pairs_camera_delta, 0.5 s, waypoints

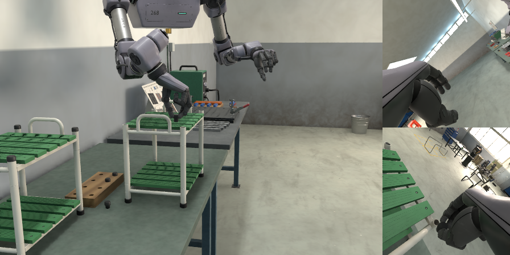R -49 -44 1281, 1 98 19, 97 -5 23, 11, tips 15 33 124, 22 61 126, 5 58 125, -12 43 56, -28 41 51. L 292 -211 1554, 15 89 -44, -8 45 89, 43, tips 15 -18 124, 23 -76 126, 5 -75 126, -11 -40 66, -27 -38 60. Base. Camera 556, 0 -98 -21

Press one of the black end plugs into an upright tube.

R: position x=+20 y=+14 z=+11 rotation rx=+1.5 ry=-4.1 rz=-2.4 grip=-11 thumb thumb_x=+6 thumb_y=+37 thumb_z=-20 index index_x=-2 index_y=-24 index_z=-11 middle middle_x=+0 middle_y=-19 middle_z=-11 ring ring_x=+0 ring_y=-1 ring_z=+1 little little_x=+0 little_y=-1 little_z=+0 | L: position x=+0 y=+1 z=+0 rotation rx=+0.3 ry=+0.0 rz=+0.3 grip=-1 thumb thumb_x=+0 thumb_y=+0 thumb_z=+0 index index_x=+0 index_y=+0 index_z=+0 middle middle_x=+0 middle_y=+0 middle_z=+0 ring ring_x=+0 ring_y=-1 ring_z=-1 little little_x=+0 little_y=+0 little_z=-1 | base forward=+0 left=+0 turn_left=+0.0
